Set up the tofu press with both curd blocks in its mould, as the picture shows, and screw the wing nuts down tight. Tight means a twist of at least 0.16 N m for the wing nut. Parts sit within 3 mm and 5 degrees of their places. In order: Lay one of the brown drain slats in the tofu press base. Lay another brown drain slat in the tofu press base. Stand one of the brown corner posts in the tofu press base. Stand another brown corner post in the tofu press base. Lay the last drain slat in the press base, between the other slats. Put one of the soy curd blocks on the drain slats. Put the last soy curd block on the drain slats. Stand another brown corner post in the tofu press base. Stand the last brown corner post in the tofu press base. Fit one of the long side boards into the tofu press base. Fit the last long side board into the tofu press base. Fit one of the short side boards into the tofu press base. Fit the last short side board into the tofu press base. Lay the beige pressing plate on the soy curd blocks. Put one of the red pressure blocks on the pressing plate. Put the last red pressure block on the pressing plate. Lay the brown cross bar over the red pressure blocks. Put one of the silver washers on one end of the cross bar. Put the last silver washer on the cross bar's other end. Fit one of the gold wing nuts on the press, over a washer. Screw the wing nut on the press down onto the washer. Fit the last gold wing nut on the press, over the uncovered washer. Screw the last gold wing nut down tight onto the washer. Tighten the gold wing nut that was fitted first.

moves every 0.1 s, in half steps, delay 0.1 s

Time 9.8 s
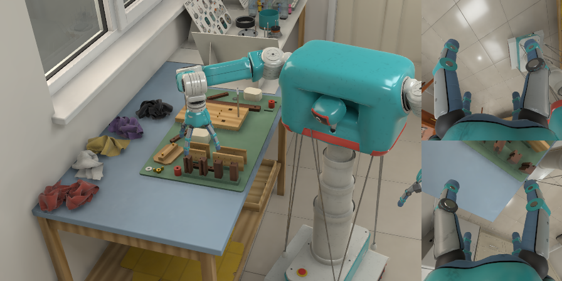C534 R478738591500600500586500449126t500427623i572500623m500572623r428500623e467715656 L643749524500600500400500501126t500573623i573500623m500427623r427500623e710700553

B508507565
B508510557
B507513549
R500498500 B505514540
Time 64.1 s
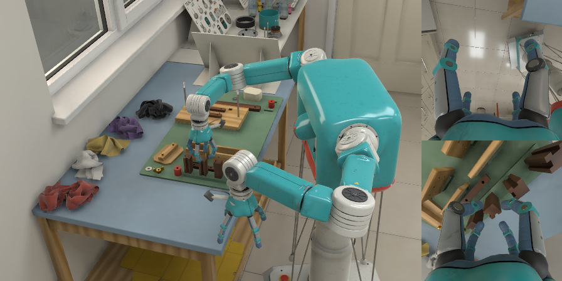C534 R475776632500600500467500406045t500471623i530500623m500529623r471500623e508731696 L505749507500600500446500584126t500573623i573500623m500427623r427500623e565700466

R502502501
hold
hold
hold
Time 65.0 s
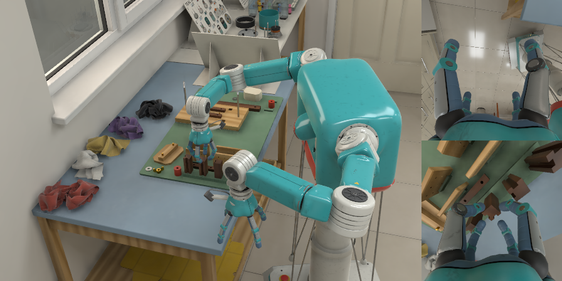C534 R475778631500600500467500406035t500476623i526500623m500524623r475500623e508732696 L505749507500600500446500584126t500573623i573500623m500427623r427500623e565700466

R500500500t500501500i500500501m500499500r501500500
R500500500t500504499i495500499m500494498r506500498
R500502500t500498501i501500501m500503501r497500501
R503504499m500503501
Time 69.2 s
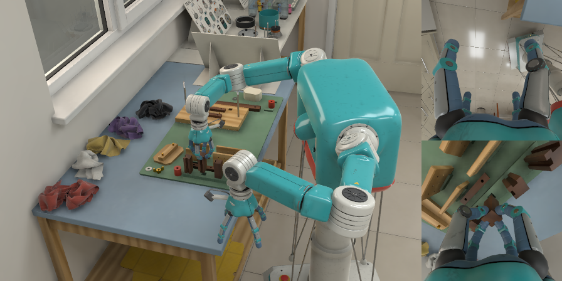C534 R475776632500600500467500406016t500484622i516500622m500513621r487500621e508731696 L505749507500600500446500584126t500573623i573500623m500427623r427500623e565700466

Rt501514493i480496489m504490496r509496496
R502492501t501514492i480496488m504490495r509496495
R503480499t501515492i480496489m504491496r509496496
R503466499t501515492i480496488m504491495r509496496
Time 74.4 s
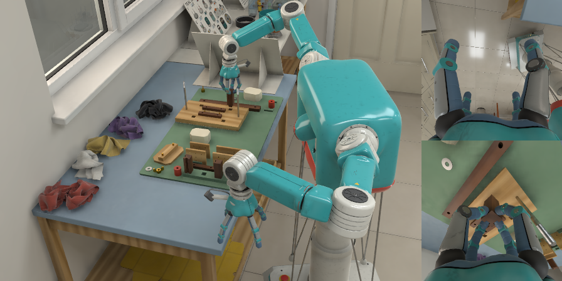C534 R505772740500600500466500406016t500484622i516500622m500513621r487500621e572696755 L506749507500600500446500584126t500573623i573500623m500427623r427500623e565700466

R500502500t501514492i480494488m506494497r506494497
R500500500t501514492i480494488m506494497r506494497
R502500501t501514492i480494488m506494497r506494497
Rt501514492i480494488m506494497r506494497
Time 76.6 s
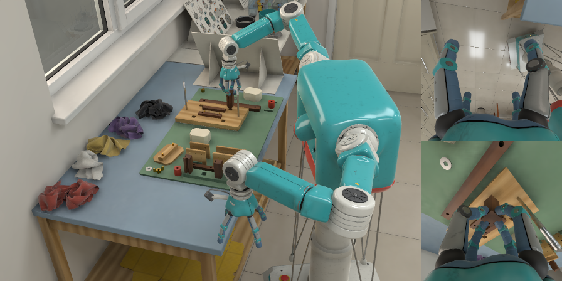C534 R505773740500600500466500406016t500484622i516500622m500513621r487500621e572697755 L505749507500600500446500584126t500573623i573500623m500427623r427500623e565700467

R500502500t501514492i480494488m506494497r506494497
R500502500t501514492i480494488m506494497r506494497
R500502500t501514492i480494488m506494497r506494497
R500500500498500499500t501514492i480494488m506494497r506494497
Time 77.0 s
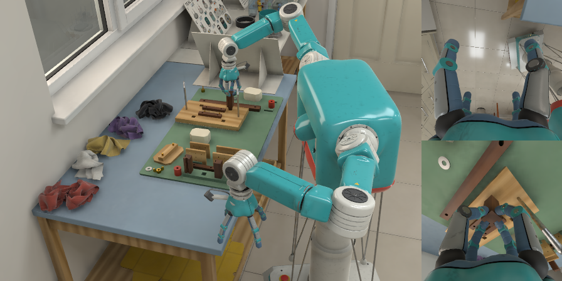C534 R504774740500600500466500406016t500484622i516500622m500513621r487500621e571697755 L505749507500600500446500584126t500573623i573500623m500427623r427500623e565700467

Rt501514492i480494488m506494497r506494497
Rt501514492i480494488m506494497r506494497
Rt501514492i480494488m506494497r506494497
Rt501514492i480494488m506494497r506494497
Rt501514492i480494488m506494497r506494497
Rt501514492i480494488m506494497r506494497
Rt501514492i480494488m506494497r506494497
R501498498t501514492i480494488m506494497r506494497
Rt501514492i480494488m506494497r506494497
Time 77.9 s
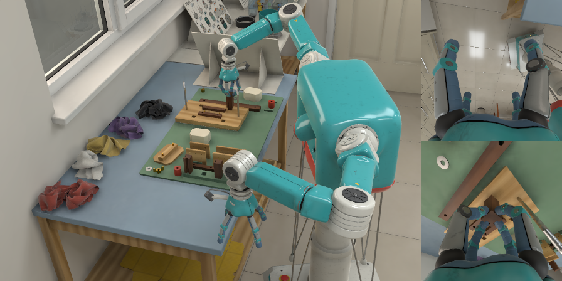C534 R504775740500600499466499406016t500484622i516500622m500513621r487500621e571698755 L505749507500600500446500584126t500573623i573500623m500427623r427500623e565700467

R500498500500498500500t501514492i480494488m506494497r506494497
Rt501514492i480494488m506494497r506494497
R500498500t501514492i480494488m506494497r506494497
R500500500t501514492i480494488m506494497r506494497
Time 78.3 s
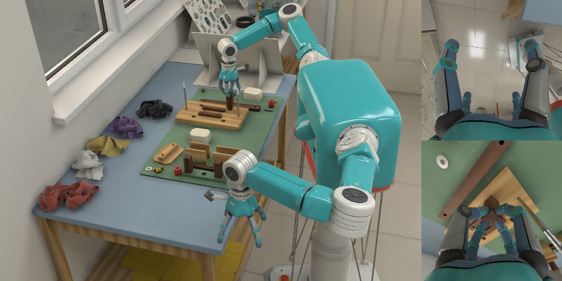C534 R504775740501600499466499406016t500484622i516500622m500513621r487500621e571698755 L505749507500600500446500584126t500573623i573500623m500427623r427500623e565700467

R502502501t501514492i480494488m506494497r506494497
R502502501t501514492i480494488m506494497r506494497
R501502498t501514492i480494488m506494497r506494497
R501502498t501514492i480494488m506494497r506494497
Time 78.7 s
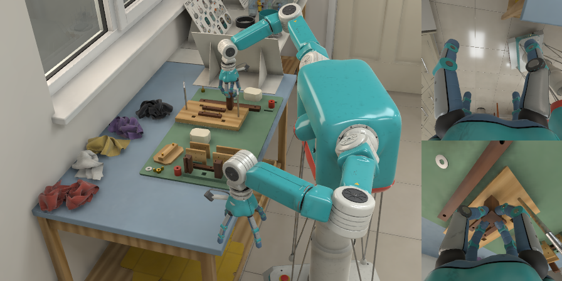C534 R504776740501600499466499406016t500484622i516500622m500513621r487500621e571698755 L506749507500600500446500584126t500573623i573500623m500427623r427500623e565700467

R502502501t501514492i480494488m506494497r506494497
R502502501t501514492i480494488m506494497r506494497
R501502498t501514492i480494488m506494497r506494497
R501502498t501514492i480494488m506494497r506494497
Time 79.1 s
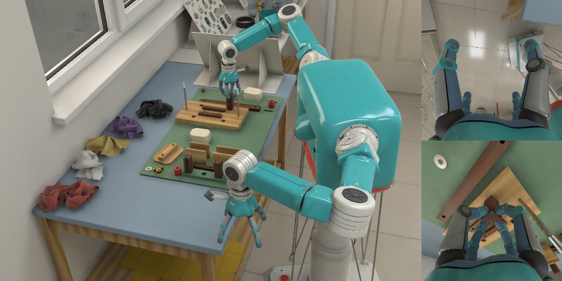C534 R504777740501600499466499406016t500484622i516500622m500513621r487500621e570699755 L506749507500600500446500584126t500573623i573500623m500427623r427500623e565700467

R502502501t501514492i480494488m506494497r506494497
R502502501t501514492i480494488m506494497r506494497
R501502498t501514492i480494488m506494497r506494497
R501502498t501514492i480494488m506494497r506494497
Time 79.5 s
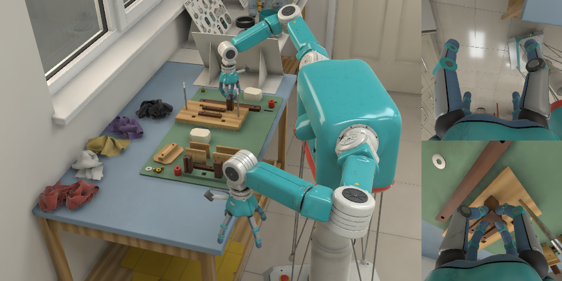C534 R504778740501600499466499406016t500484622i516500622m500513621r487500621e570699755 L506749507500600500446500584126t500573623i573500623m500427623r427500623e565700467

Rt501514492i480494488m506494497r506494497
R500498500t501514493i480494489m506494498r506494498
Rt501514493i480494489m506494498r506494498
Rt501514492i480494488m506494497r506494497
Rt501514492i480494488m506494497r506494497
Rt501514492i480494488m506494497r506494497
Rt501514492i480494488m506494497r506494497
Rt501514492i480494488m506494497r506494497
R502500501t501514492i480494488m506494497r506494497
R502502501t501514492i480494488m506494497r506494497
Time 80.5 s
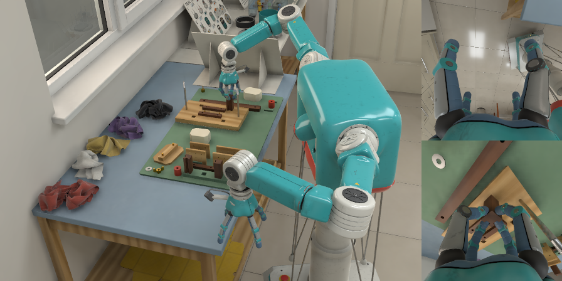C534 R504778740500600499466499406016t500484622i516500622m500513621r487500621e570699755 L506749507500600500446500584126t500573623i573500623m500427623r427500623e565700467

R500504500t501514492i480494488m506494497r506494497
R500504500t501514493i480494489m506494498r506494498
Rt501514493i480494489m506494498r506494498
R500506500t501514493i480494489m506494498r506494498
Rt501514492i480494488m506494497r506494497
Rt501514492i480494488m506494497r506494497
Rt501514492i480494488m506494497r506494497
Rt501514493i480494489m506494498r505494498
R500498500t501514493i481496489m504494498r505496498
R500500500t500507497i490497496m503497499r503497499
R500504500t500500499i499500500m500500499r500500499
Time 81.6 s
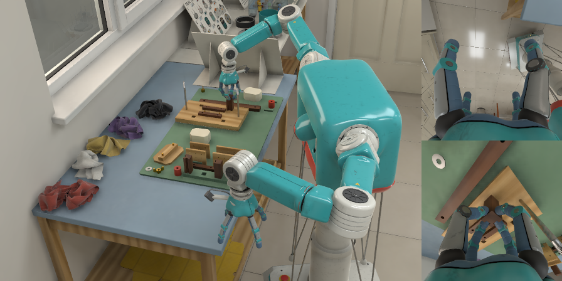C534 R504778740500600499466499406016t500484622i516500622m500513621r487500621e570700755 L506749507500600500446500584126t500573623i573500623m500427623r427500623e565700467

Rt500498500i501500500m500502500r498500500
Rt500498500i502500500m500503500r497500500
Rt500497500i503500500m500505501r495500501
R502502501t500491500i509500500m500513502r487500502
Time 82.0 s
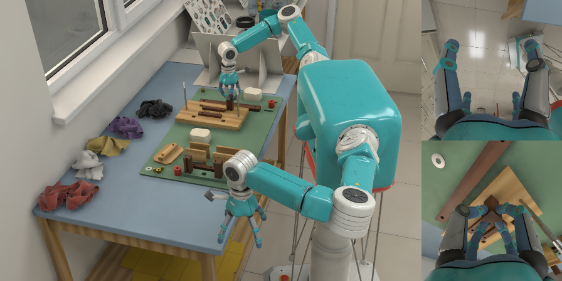C534 R504779740500600499466499406019t500481622i519500622m500514620r487500620e570700755 L506749507500600500446500584126t500573623i573500623m500427623r427500623e565700467

Rt500491500i510500500m500517502r483500503
Ri507500500m500517502r481500503
Rt500497501i504500501m500507502r492500502
R502488501m500501501r499500501
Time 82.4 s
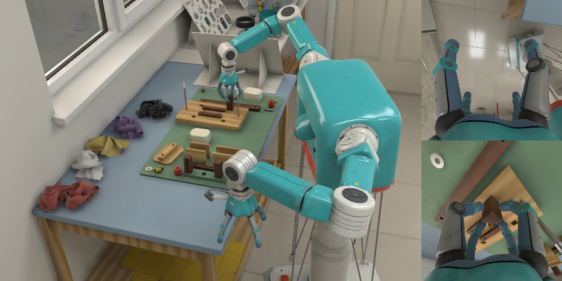C534 R504779740501600499466499406044t500472622i528500622m500530622r470500623e570700755 L505749507500600500446500584126t500573623i573500623m500427623r427500623e565700467

R502478501
R501464498
R501452498
R490452487
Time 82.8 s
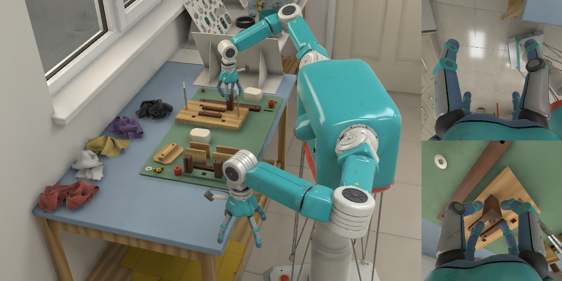C534 R504774740501600499466499406045t500471623i529500623m500529623r471500623e571697755 L505749507500600500446500584126t500573623i573500623m500427623r427500623e565700467

R476462470
R463474455
R460484452 L500498500
R461490450
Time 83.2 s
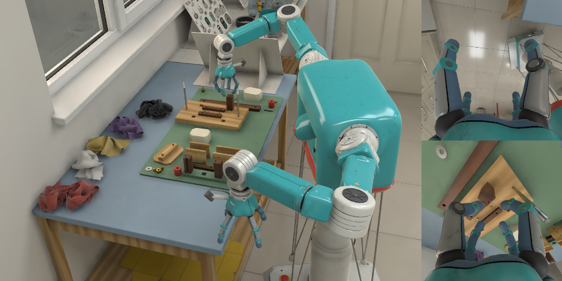C534 R498767733501600499466499406044t500471623i529500623m500529623r471500623e565702754 L505749507500600500446500584126t500573623i573500623m500427623r427500623e565700466

R461494448
R460494446
R459490445
R465490445500510500500
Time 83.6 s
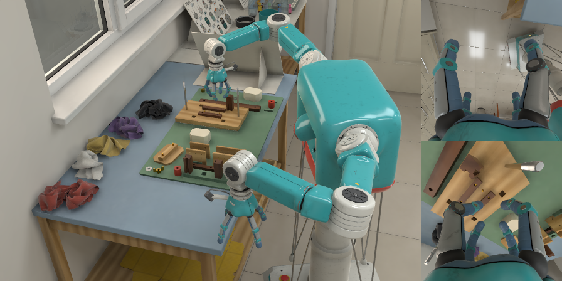C534 R489766722501600499466499406044t500471623i529500623m500529623r471500623e553709752 L505749507500600500446500584126t500573623i573500623m500427623r427500623e565700466

R472494444500524500500
R477498442502532501500
R481498437502536501500
R484496436500536500500
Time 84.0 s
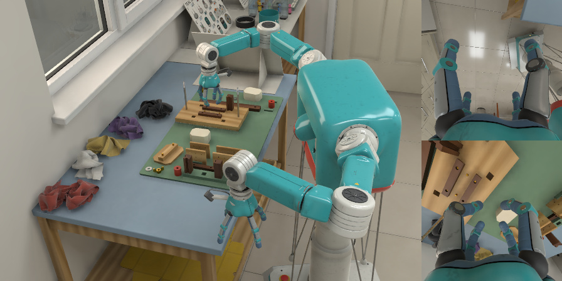C534 R483766709501600499450500414044t500471623i529500623m500529623r471500623e543714747 L505749507500600500446500584126t500573623i573500623m500427623r427500623e565700466

R485496439500536500500
R484496441500536500500e458506471
R484496441500536500500
R483494438500536500500
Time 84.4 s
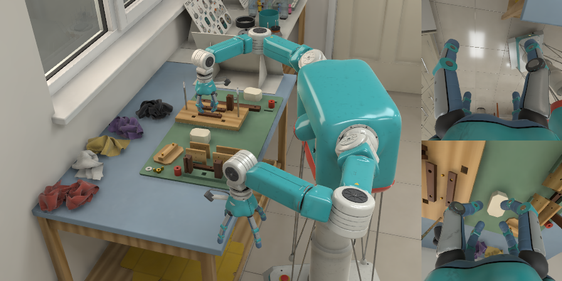C534 R479766695501600500428500430044t500471623i529500623m500529623r471500623e534716741 L505749507500600500446500584126t500573623i573500623m500427623r427500623e565700467

R482496436500536500500
R482496436500538500500
R481494437502536501500
R481494439502536501500
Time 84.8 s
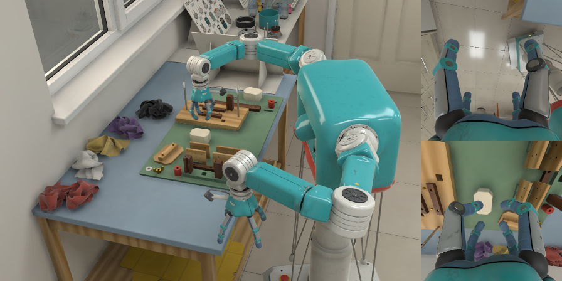C534 R475765682501600500412501453044t500471623i529500623m500529623r471500623e524719732 L505749507500600500446500584126t500573623i573500623m500427623r427500623e565700467

R482496436499536502500
R487498451499526502500
R494498478500512500500
hold
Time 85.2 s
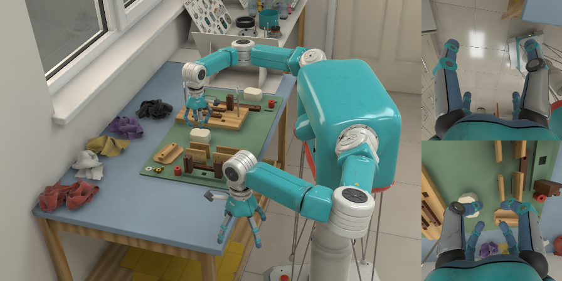C534 R471766670500600500404500473044t500471623i529500623m500529623r471500623e518720724 L505749507500600500446500584126t500573623i573500623m500427623r427500623e565700467

hold
R502496496499502502500
R494496473500514500500
R487498449500528500500
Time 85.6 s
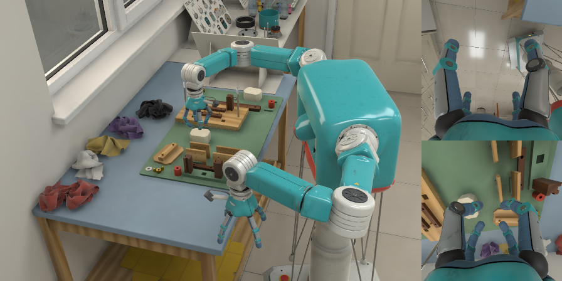C534 R471766669500600500403500476044t500471623i529500623m500529623r471500623e517720722 L505749507500600500446500584126t500573623i573500623m500427623r427500623e565700467

R482498436500536500500
R483498434502536501500
R483498434502536501500
R484500436500536500500
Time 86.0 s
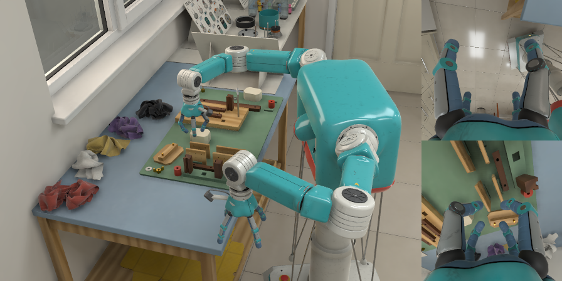C534 R467766655501600501400501502044t500471623i529500623m500529623r471500623e510721710 L505749507500600500446500584126t500573623i573500623m500427623r427500623e565700467

R483498438499536502500
R484498441499534502500
R486498446500526500500e484492447
R488500453500516500500
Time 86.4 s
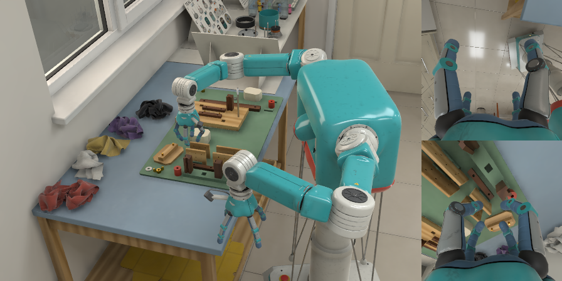C534 R463766642501600500404501528044t500471623i529500623m500529623r471500623e506721697 L505749507500600500446500584126t500573623i573500623m500427623r427500623e565700467

R493508471
R498516488499502502500
R503520499
R504520502
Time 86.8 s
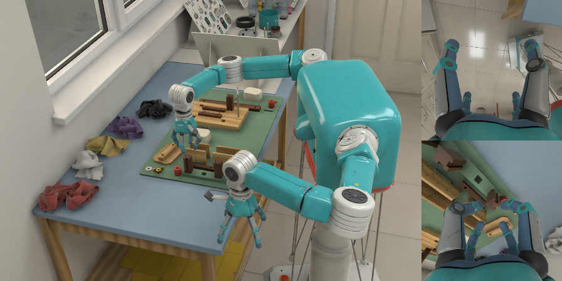C534 R461769637500600500405500533044t500471623i529500623m500529623r471500623e506723694 L505749507500600500446500584126t500573623i573500623m500427623r427500623e565700467

R502518501
R500516500
R499510502
R499506502
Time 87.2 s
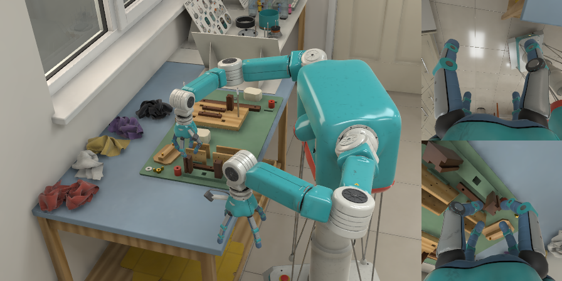C534 R461774637500600500405500533044t500471623i529500623m500529623r471500623e506725694 L505749507500600500446500584126t500573623i573500623m500427623r427500623e565700467

R500504500
R502504501
R502502501
R502502501
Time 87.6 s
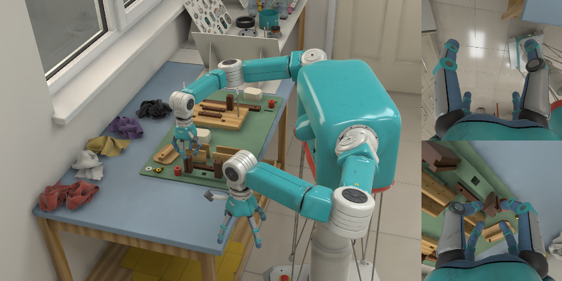C534 R461776637500600500405500533044t500471623i529500623m500529623r471500623e506726694 L505749507500600500446500584126t500573623i573500623m500427623r427500623e565700467

R501500498
R501500498
hold
hold
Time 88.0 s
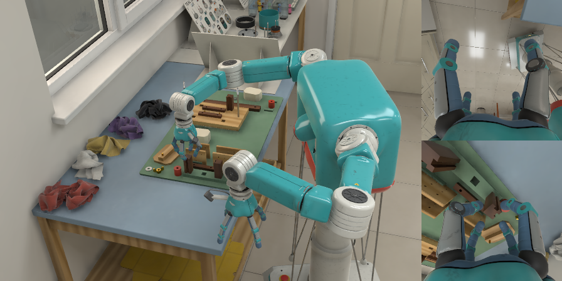C534 R461777637500600500405500533044t500471623i529500623m500529623r471500623e506726693 L505749507500600500446500584126t500573623i573500623m500427623r427500623e565700467

hold
R504498502
R504500502
R502500501
R500500500
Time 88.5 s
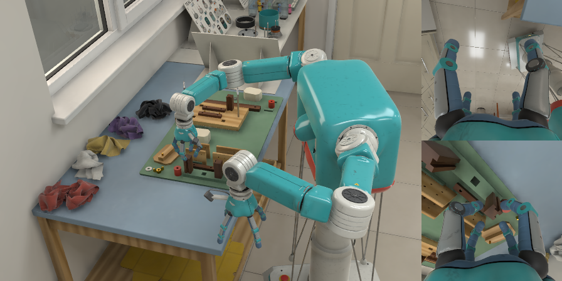C534 R461777637500600500405500533044t500471623i529500623m500529623r471500623e506727694 L505749507500600500446500584126t500573623i573500623m500427623r427500623e565700467

R500504500
R502506501
R502506501
R500506500
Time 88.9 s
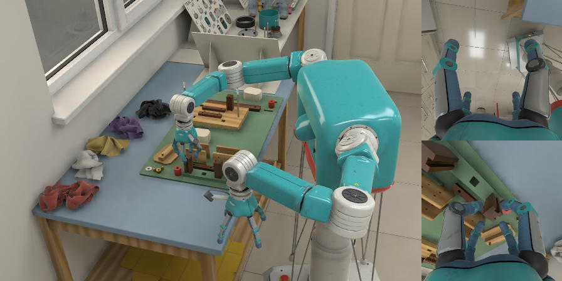C534 R461779637500600500405500533044t500471623i529500623m500529623r471500623e506728694 L505749507500600500446500584126t500573623i573500623m500427623r427500623e565700467

R500508500
R502508501
R502508501
R503506499
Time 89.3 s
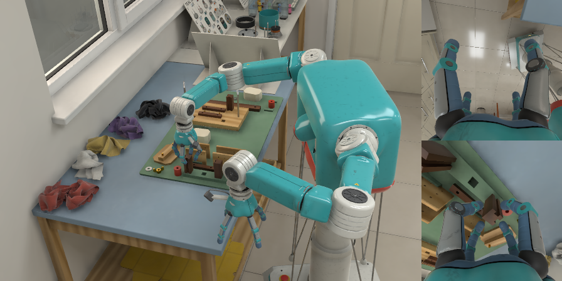C534 R461782637500600500405500532044t500471623i529500623m500529623r471500623e506729693 L505749507500600500446500584126t500573623i573500623m500427623r427500623e565700467

R503504499
hold
R500496500
hold
hold
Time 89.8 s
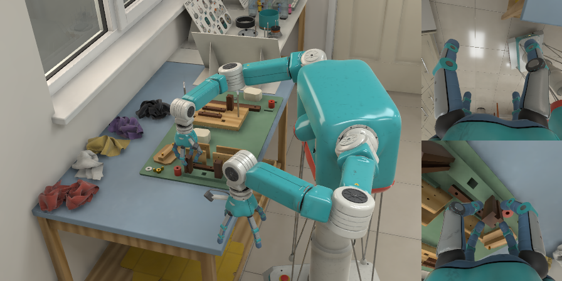C534 R461783637500600500405500533044t500471623i529500623m500529623r471500623e507729693 L505749507500600500446500584126t500573623i573500623m500427623r427500623e565700467

hold
Rt500509500i491500500m500492500r509500500
R502496501t500512500i487500500m500488500r512500500
Rt500513500i487500500m500488500r513500500
Rt500506500i494500500m500489500r506500500
Rt500505500i494500500m500494500r506500500
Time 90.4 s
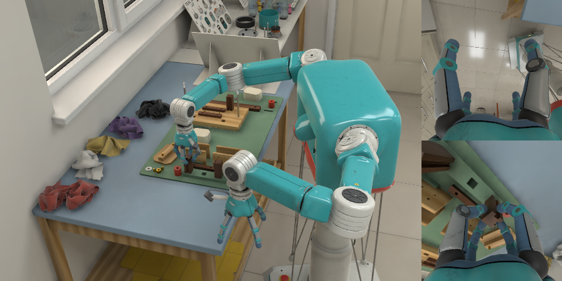C534 R461783637500600500405500533023t500483624i518500624m500519624r482500624e507729693 L505749507500600500446500584126t500573623i573500623m500427623r427500623e565700467

Rt500504498i494500497m500495497r506500497
Rt500510495i486500493m500489493r514500493
Rt500514492i480500488m500482489r520500488
Rt500515492m500482490r521500488
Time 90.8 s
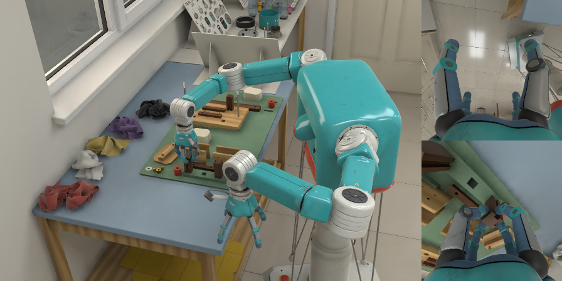C534 R461783637500600500405500533018t500484623i515500623m500516622r483500623e507729693 L505749507500600500446500584126t500573623i573500623m500427623r427500623e565700467

hold
Rt500514492m500487493
Ri483499491m500488494r520499489
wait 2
Ri483499491m499488494r520499489
Ri483498491m499488494r521498489
Ri483498491m499488494r521498489
Ri483498491m499488494r521498488
Ri483498491m499488494r521498488
R502488501i483498491m499488494r521498488
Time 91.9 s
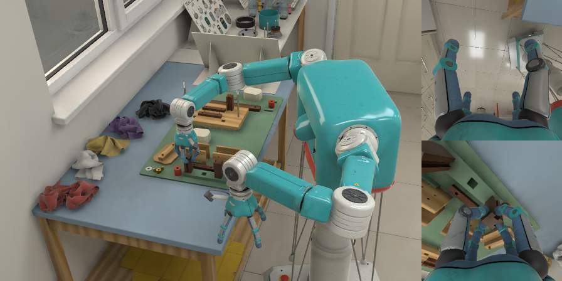C534 R461783637500600500405500533016t500484623i515500623m500513621r483500623e507729693 L505749507500600500446500584126t500573623i573500623m500427623r427500623e565700467

R502476501i483497491m499488494r521497488
R502460501i483497491m499489494r521497488
R502446501i483497491m498489494r521497488
R504434502i483497491m498489494r521497488
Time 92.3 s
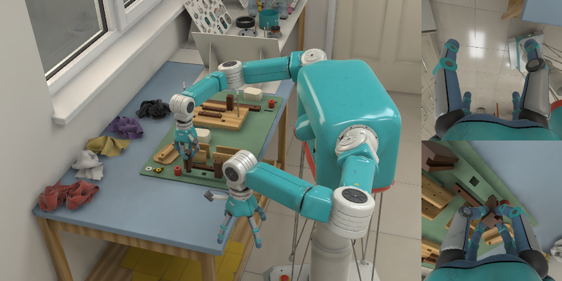C534 R461775637500600500405500533016t500484623i514500623m500513621r483500623e506726694 L505749507500600500446500584126t500573623i573500623m500427623r427500623e565700467

R504428502i483496491m498489495r521497488
R502430510i483496491m498489495r521496488
R501434522i484496491m498490495r521496488e500462515
R505448539500494500500i484496491m498490495r521496488
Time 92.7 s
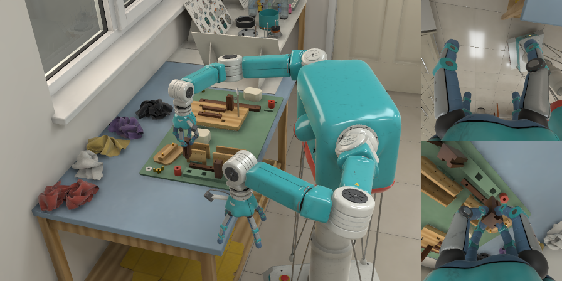C534 R461761639500600500405500533016t500484623i514500623m500513622r483500623e506718696 L505749507500600500446500584126t500573623i573500623m500427623r427500623e565700467

R509472559500484500500i484496491m498490495r521496488
R509490569500474500500i484496491m498490495r521496487
R507494573500468500500i484496491m498490495r521496487
R507494575500466500500t500515492i484496491m498490495r521496487
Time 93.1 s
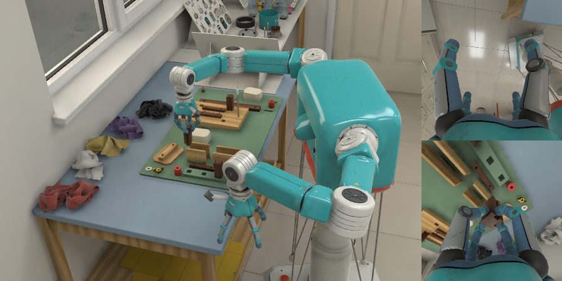C534 R462758653500600500401500515016t500484623i514500623m500513622r483500623e509717708 L505749507500600500446500584126t500573623i573500623m500427623r427500623e565700467

R508492578501464498500i484495491m498491496r521496488
R507494579501464498500i484495491m498491496r521496488
R506498577500466500500i484495491m498491496r521495488
R507500575500466500500i484495491m497491496r521495488
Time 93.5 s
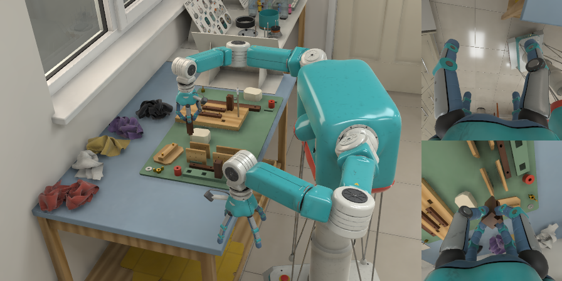C534 R464758670500600500401500489016t500484623i514500623m500514622r483500623e515717720 L505749507500600500446500584126t500573623i573500623m500427623r427500623e565700467

R509500574500464500500i484495491m497491496r521495488
R510498572500464500500i484495491m497492496r521495488e536490548
R510498572500464500500i484495491m497492496r521495487
R510494572500464500500i485495491m497492496r521495487
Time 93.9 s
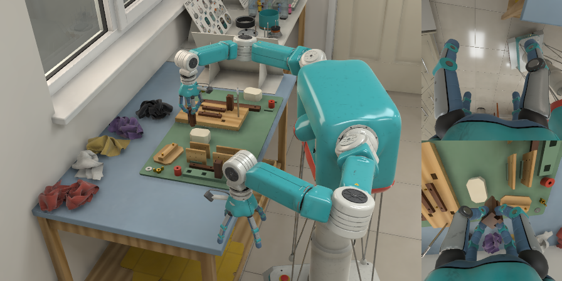C534 R465758686500600500407500462016t500484623i514500623m500514622r483500623e523715730 L505749507500600500446500584126t500573623i573500623m500427623r427500623e565701467

R509496574502466501500i485495492m497492497r521495488
R509496574502466501500i485494492m497493497r521495488
R509494574500464500500i485494492m497493497r521495488
R508494576500464500500i485494492m497493497r521495488
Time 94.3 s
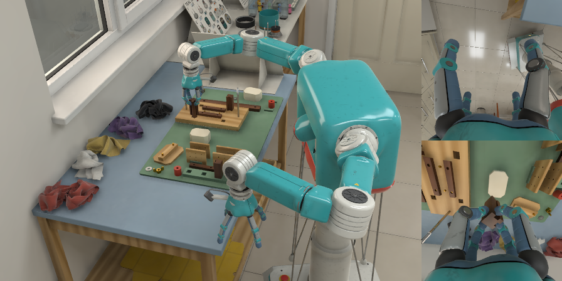C534 R467758703500600500421500439016t500484623i514500623m500514622r483500623e530714738 L505749507500600500446500584126t500573623i573500623m500427623r427500623e565701467

R508496578500464500500i485494492m497493497r521494488
R506498561500474500500i485494492m497493497r521494488
R504496530500488500500i485494492m497493497r521494488
Rt499515491i485494492m497493497r521494487
